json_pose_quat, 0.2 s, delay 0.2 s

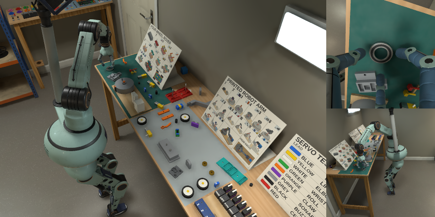R 307 525 902, -1 -1 -100, 96 -27 -1, 62, tips 0 -39 147, 34 20 147, -34 19 147. Base. Camera -110 -1071 2008, 34 63 -70, 88 -48 -1
{"arm": {"position": [0.307, 0.525, 0.902], "rotation": [0.001, -0.796, -0.606, 0.006], "gripper": 0.062, "thumb": [0.000, -0.039, 0.147], "index": [0.034, 0.020, 0.147], "middle": [-0.034, 0.019, 0.147]}, "base": [0.000, 0.000, 0.000]}

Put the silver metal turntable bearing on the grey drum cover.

{"arm": {"position": [0.308, 0.524, 0.898], "rotation": [0.002, -0.796, -0.606, 0.005], "index": [0.034, 0.019, 0.147]}}
